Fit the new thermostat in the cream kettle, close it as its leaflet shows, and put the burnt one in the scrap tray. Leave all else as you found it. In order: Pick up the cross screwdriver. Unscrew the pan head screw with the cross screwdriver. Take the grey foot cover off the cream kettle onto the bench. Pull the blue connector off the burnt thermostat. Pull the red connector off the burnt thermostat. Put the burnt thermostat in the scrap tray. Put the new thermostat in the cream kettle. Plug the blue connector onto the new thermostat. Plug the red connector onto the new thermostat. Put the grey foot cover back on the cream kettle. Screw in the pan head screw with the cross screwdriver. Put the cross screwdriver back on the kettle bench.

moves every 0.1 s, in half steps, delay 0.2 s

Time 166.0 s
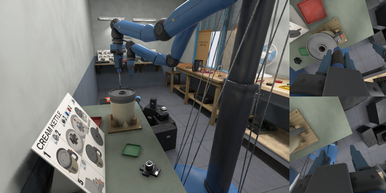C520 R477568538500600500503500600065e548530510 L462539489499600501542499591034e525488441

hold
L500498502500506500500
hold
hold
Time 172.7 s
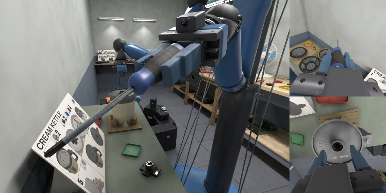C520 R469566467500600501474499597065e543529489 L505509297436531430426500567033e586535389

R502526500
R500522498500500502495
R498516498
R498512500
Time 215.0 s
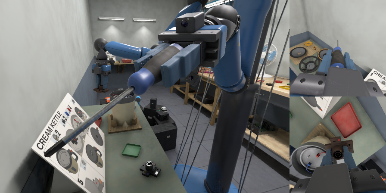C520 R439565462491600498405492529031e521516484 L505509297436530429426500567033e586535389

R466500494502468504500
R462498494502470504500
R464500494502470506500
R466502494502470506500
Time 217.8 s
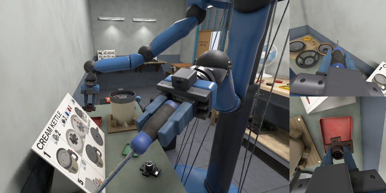C520 R421594458486599496403485478031e504518480 L505532297436530429426500567033e587555390

R500538502e500540500 L502538502e500540500
R500538500e500540500 L502538500e500540500
R502538500e500540500 L502538500e500540498
R502538500e500540500 L500538500e500540500
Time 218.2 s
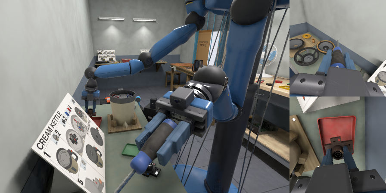C520 R421603459486599496403485478031e504527480 L505541297436530429426500567033e587564390

R500538500e500540500 L500536500e500540498
R500538500e500540500 L500536500e498540498
R500532500e502542500 L500532500e498540496
R500522500e502540502 L502522502e496536494
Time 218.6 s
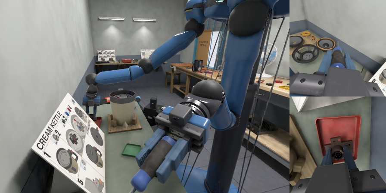C520 R421611459486599496403485478031e504536480 L505550297436530429426500567033e587573390

R500510500e502522502 L502510502
hold
hold
hold
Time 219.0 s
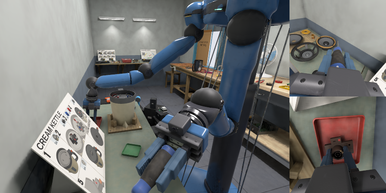C520 R421616458486599496403485478031e505543480 L505554297436530429426500567033e586580389

L500500500
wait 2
R500502502
R502504502
R502504500
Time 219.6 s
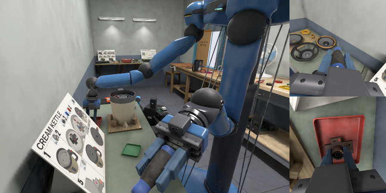C520 R421616458486599496403485478031e505543480 L504554297436530429426500567033e586580389

R502506500
R500510500
R500512500
R500508500
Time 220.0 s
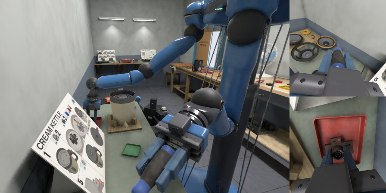C520 R421617459486599496403485478031e505543480 L505554297436530429426500567033e586580389

R500508500
R502508500
hold
R502498500
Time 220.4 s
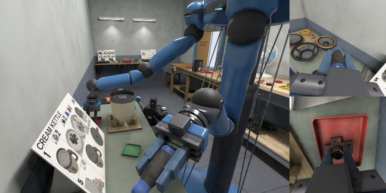C520 R421619459486599496403485478031e504542480 L504554297436530429426500567033e586580389

hold
hold
hold
hold
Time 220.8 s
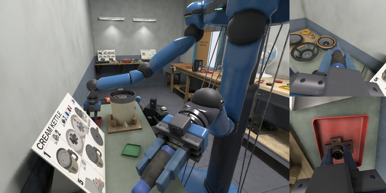C520 R421619459486599496403485478031e504542480 L505554297436530429426500567033e586580389

hold
R500500500500500500516
hold
hold
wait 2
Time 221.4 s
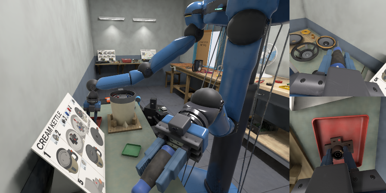C520 R421619459486599496403485478031e504542480 L505554297436530429426500567033e586580389

hold
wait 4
R502496500500500500503
R502488500
R500478500
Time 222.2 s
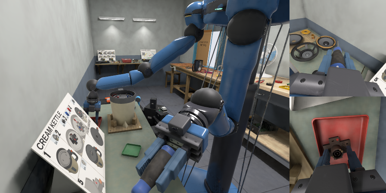C520 R421619459486599496403485478047e504542480 L505554297436530429426500567033e586580389

R498464500
R500466502
R500482502
hold
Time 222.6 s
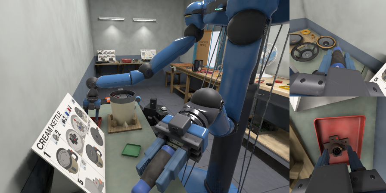C520 R421614458486599496403485478050e505544480 L505554297436530429426500567033e586580389

hold
hold
hold
hold
R500484500498500502500
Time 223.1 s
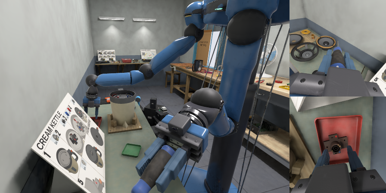C520 R421612459486599496403485478050e506544480 L504554297436530429426500567033e586580389

R500468500
R502452500498500504500
R500436500498500508500
R500422500498500510500
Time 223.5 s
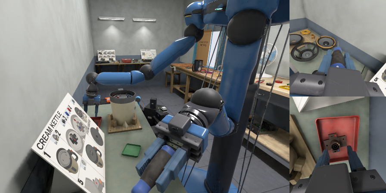C520 R421608459484599495404484479050e507546481 L504554297436530429426500567033e586580389

R502410498498500510503
R506406492497498512500
R511408483497496512500
R526422465497492512500
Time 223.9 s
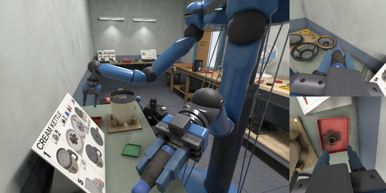C520 R421590458476597494405476479050e510549481 L505554297436530429426500567033e586580389

R539440444495486514500
R547462428495484514500
R550478420497482512500
R554486417498480508500
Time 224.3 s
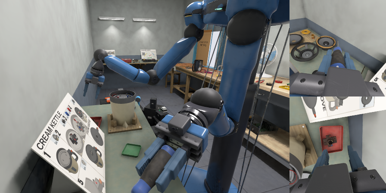C520 R428574449466593488411464473053e514553479 L504554297436530429425500567033e586580389

R558490419498480506500
R560500421498480504500
R565512423502480500500
R569524427506480494500
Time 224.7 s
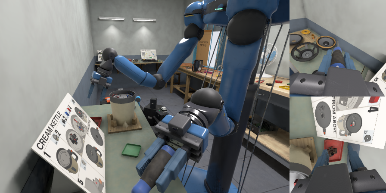C520 R440571431463591482418458461053e522558473 L505554297436530429425500567033e586580389

R571530431506482490500
R571532435506482490500
R569532437508480490500
R569532435508480490500
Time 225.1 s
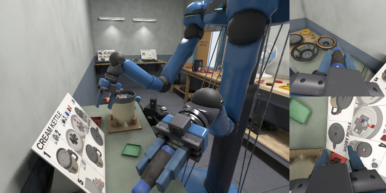C520 R455577415470593480423464448053e529561467 L505554297436530429425500567033e586580389

R567532433508482490500
R567534433508482490500
R567536433508480490500
R567538437508480492500
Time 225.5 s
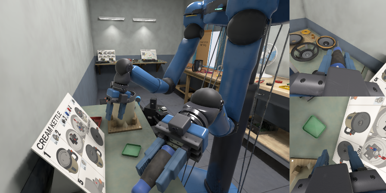C520 R470584401480596482429473435053e534561461 L505554297436530429425500567033e586580389

R568540445510482492500
R572544449512482489500
R574548451512482489500
R572550455510482492500
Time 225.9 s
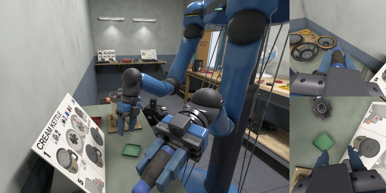C520 R485593388489599487438483424053e539560455 L505554297436530429425500567033e586580389

R570550457510484492500
R562542461510486494500
R548530466508488494500
R535522474506490496500
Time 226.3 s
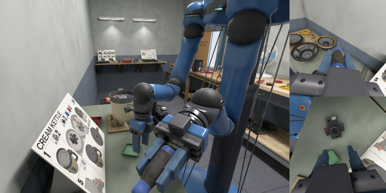C520 R501604378497600495447494415053e544558448 L505554297436530429425500567033e586580389

R523516483504492496500
R512508491
hold
R502498500
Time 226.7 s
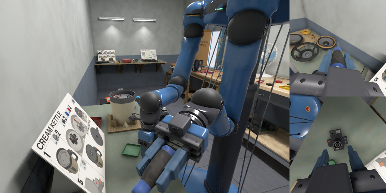C520 R508609373500600499453499412053e546555443 L505554297436530429426500567033e586580389

hold
hold
hold
R500504502500500500497
R500510502
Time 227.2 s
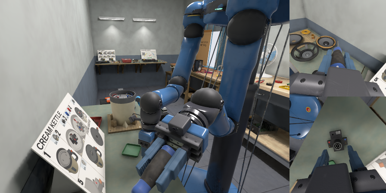C520 R508609373500600499453499412053e546555443 L505554297436530429426500567033e586580389

R500516502
R500522502
R500528502500500500493
R500532502500500500493
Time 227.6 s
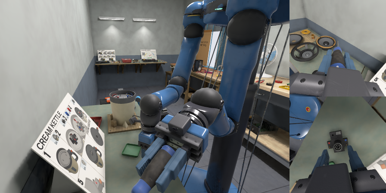C520 R508611373500600499453499412049e546555443 L505554297436530429426500567033e586580389

R500530500
R500524500
R500516502
R500512502
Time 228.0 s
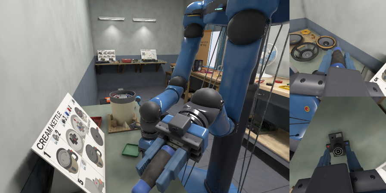C520 R508618373500600499453500412043e546555443 L505554297436530429426500567033e586580389

hold
R500502500
hold
hold
